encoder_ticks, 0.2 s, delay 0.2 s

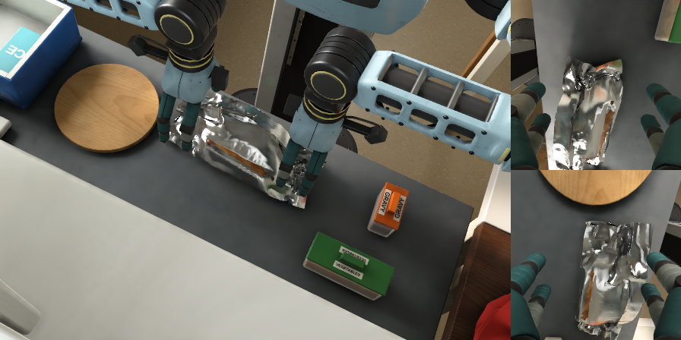R joints 71 41 -76 132 -100 100 85, 321 -94 105, 0 0 -100, -100 -8 0, 99, tips 19 -58 131, 19 58 131, -19 58 131, -19 -58 131. L joints 98 41 -101 135 -90 82 98, 305 94 104, 0 0 -100, 100 8 0, 99, tips 18 58 131, 19 -58 131, -19 -58 131, -19 58 131. Torso joints 653. Base. Camera 721 120 834, -43 -10 -90, -42 90 11
2859,2510,1182,3555,915,3191,3010,99,19,-58,131,19,58,131,-19,58,131,-19,-58,131,3164,2516,902,3589,1029,2982,3164,99,18,58,131,19,-58,131,-19,-58,131,-19,58,131,653,0,0,2048

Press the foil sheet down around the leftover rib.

2859,2484,1177,3535,909,3193,3046,90,19,-55,132,19,52,133,-19,53,133,-19,-52,132,3158,2479,906,3549,1032,2980,3132,91,18,55,132,19,-53,133,-19,-52,133,-19,52,132,653,0,0,2048
